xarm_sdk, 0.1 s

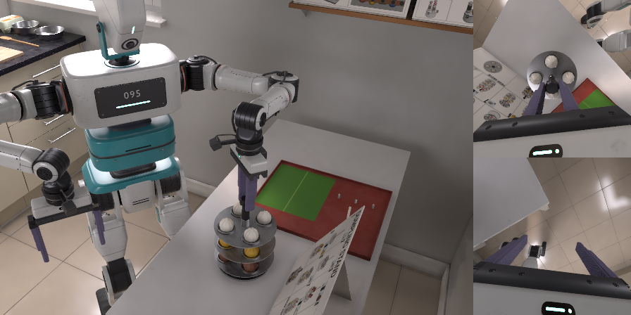R 409 -251 938, 0 0 -100, 1 -100 0, 128. L 509 192 1011, 0 0 -100, -100 6 0, 35. Base. Camera 1292 -236 1758, -74 37 -56, 44 90 2
right.set_servo_cartesian([408.8, -251.0, 938.2, -179.9, 0.1, 0.5])
right.set_gripper_position(850)
left.set_servo_cartesian([508.9, 192.2, 1010.8, -179.9, -0.2, -93.4])
left.set_gripper_position(232)
base.move(0.0, 0.0, 0.0)

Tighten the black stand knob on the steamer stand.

right.set_servo_cartesian([408.5, -251.0, 938.3, -180.0, 0.1, 0.5])
left.set_servo_cartesian([507.4, 192.4, 1011.9, -180.0, 0.1, -102.9])
left.set_gripper_position(213)
base.move(-0.2, 0.0, 0.0)
